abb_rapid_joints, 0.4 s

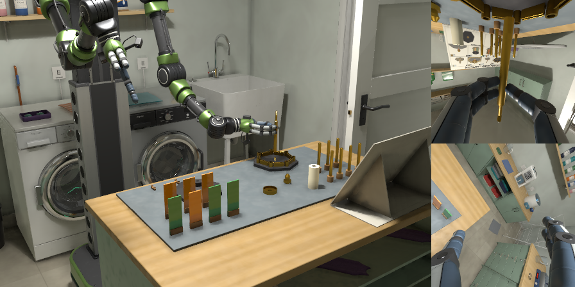R joints 2 51 73 15 -107 23, 846 -224 1328, 80 -4 -59, 53 -41 74, 126, tips 0 -75 146, 12 74 147, -12 74 147. L joints 10 10 55 -101 -68 26, 611 480 1015, 81 58 -2, -58 81 3, 8, tips 0 11 145, 12 -13 146, -12 -13 146. Torso joints 821. Base. Camera 2022 -680 1573, -80 50 -32, 53 85 -2
T_ROB_R: MoveAbsJ [2.3,50.6,73.5,15.0,-107.3,23.0], vmax, fine, tool0;
T_ROB_R: g_MoveTo 126.1;
T_ROB_R: Set_thumb [0.0,-74.9,145.6];
T_ROB_R: Set_index [11.5,73.7,146.7];
T_ROB_R: Set_middle [-11.5,73.7,146.7];
T_ROB_L: MoveAbsJ [10.3,9.8,54.8,-101.2,-68.0,25.6], vmax, fine, tool0;
T_ROB_L: g_MoveTo 7.6;
T_ROB_L: Set_thumb [0.0,11.5,144.7];
T_ROB_L: Set_index [11.5,-13.3,146.0];
T_ROB_L: Set_middle [-11.5,-13.2,146.0];
Set_torso [821.4];
Set_base [0.0,0.0,0.0];

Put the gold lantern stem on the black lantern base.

T_ROB_R: MoveAbsJ [2.2,50.5,73.7,15.0,-107.4,23.0], vmax, fine, tool0;
T_ROB_R: Set_index [11.5,73.6,146.8];
T_ROB_R: Set_middle [-11.5,73.6,146.8];
T_ROB_L: MoveAbsJ [10.3,13.8,45.1,-102.1,-70.6,33.6], vmax, fine, tool0;
T_ROB_L: g_MoveTo 0.0;
T_ROB_L: Set_thumb [0.0,-9.8,134.5];
T_ROB_L: Set_index [11.5,5.0,137.7];
T_ROB_L: Set_middle [-11.5,5.1,137.7];
Set_base [0.1,0.1,0.0];
